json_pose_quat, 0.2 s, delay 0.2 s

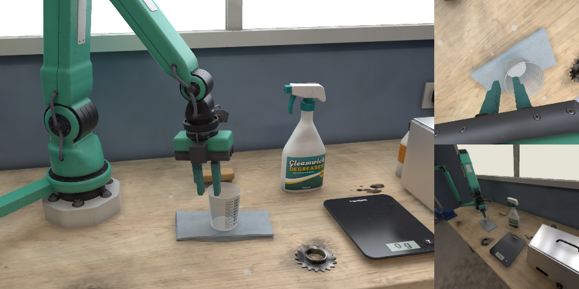R 282 101 90, 9 3 -100, 93 34 10, 24. Camera 746 -544 522, -52 76 -39, 83 56 0
{"arm": {"position": [0.282, 0.101, 0.090], "rotation": [0.028, 0.572, 0.819, 0.040], "gripper": 0.024}}

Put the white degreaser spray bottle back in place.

{"arm": {"position": [0.282, 0.104, 0.145], "rotation": [0.030, 0.578, 0.815, 0.042]}}
